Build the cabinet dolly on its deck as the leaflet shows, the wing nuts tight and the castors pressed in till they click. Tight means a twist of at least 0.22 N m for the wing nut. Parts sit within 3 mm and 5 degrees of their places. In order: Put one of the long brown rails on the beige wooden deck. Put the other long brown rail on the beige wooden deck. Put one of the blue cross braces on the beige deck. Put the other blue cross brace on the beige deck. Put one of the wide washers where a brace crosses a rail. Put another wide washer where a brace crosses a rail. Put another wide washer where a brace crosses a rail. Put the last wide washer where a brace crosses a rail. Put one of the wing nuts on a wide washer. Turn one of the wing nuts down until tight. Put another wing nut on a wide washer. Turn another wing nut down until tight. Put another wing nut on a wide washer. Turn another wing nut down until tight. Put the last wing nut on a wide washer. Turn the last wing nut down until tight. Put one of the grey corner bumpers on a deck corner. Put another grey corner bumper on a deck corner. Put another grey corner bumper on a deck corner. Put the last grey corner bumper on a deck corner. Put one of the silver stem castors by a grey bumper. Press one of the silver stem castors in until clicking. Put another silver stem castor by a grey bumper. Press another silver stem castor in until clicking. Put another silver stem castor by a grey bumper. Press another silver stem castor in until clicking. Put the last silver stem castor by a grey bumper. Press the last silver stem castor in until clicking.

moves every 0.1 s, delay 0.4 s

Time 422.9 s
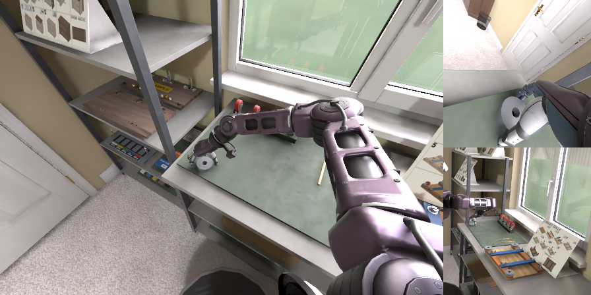C549 R483635348500600500400500498069t512499605i520580606m505580605r492534555l482533550e557562321 E485549

Ri500496500m500495500
Rt500504500i500496500m500495500
Rt500499500i500496500m500501500
Ri500496500m500501500
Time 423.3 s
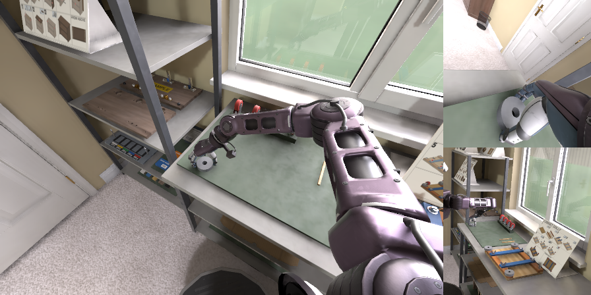C549 R483635348500600500400500498059t512503605i520575606m505574605r492534555l482533550e557562321 E485549

Rt500504500i500499500m500498500
Rt501515500i500496500m500492499r500500498l500500499
Rt501525498i499491499m500488498l500500498
Rt502526497i499489499m500488497r500500497
Ri499488499m500487497l501500498
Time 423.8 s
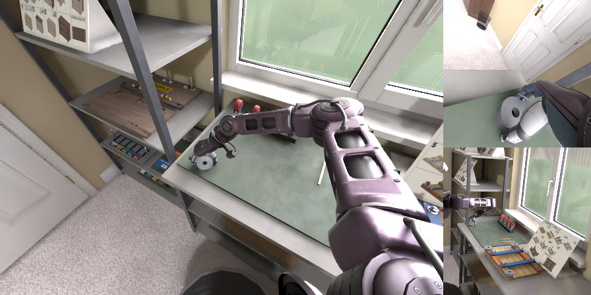C549 R483635348500600500400500498056t512503605i520571606m505572605r492534555l482533550e557562321 E485549

Rt501525497i499488499m500486497r500500498l501500498
Rr500500498
Rr500500498l500500498
R500497499
R501486500r499500498l500500498
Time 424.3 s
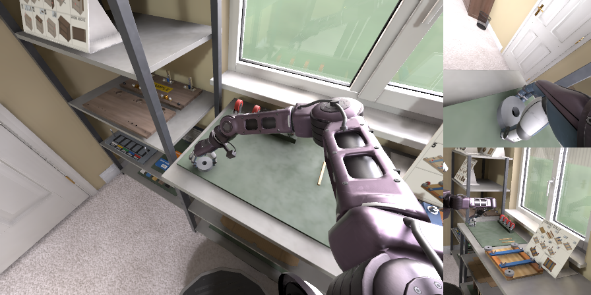C549 R483635348500600500400500498053t513506605i520571605m505571605r492534552l483533547e557562321 E485549

R504473503
R517468512500503500500
R532470522500506499500r500501498l500501499e522484493
R544473531500508500500e526488490
R549475535500509500500e525491489
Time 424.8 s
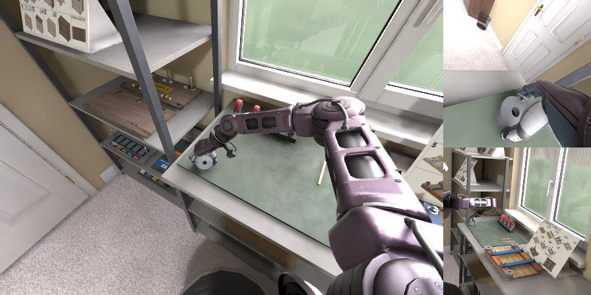C549 R483631349500600500400500498053t513506605i520571605m505571605r492533550l482533545e559559321 E485549

R548478533500509500500e520495491
R541480529500508499500
R531484522500506499500
R520489514500504500500
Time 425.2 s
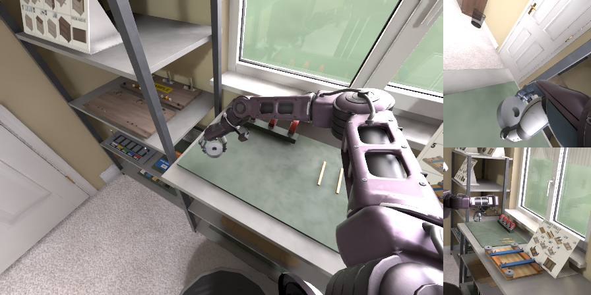C549 R497620359500600500400500506053t513506605i520571605m505571605r492534548l482534544e568555317 E485549

R510495507
R503498502
hold
hold
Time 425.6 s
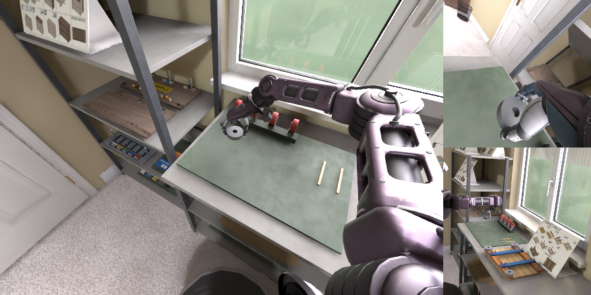C549 R513612370500600500401500516053t513506605i520571605m505571605r492534548l482534544e572554315 E485549

R499499498 B499498497
B497492489
B493483478
B489473466
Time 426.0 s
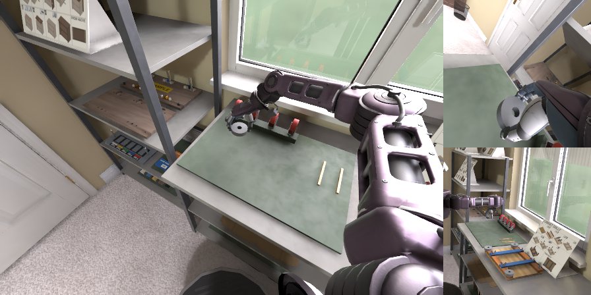C549 R515612371499600500402499518053t513506605i520571605m505571605r492534548l482534544e572554315 E485549

B485465455
B481457444
B478451435
B475446429
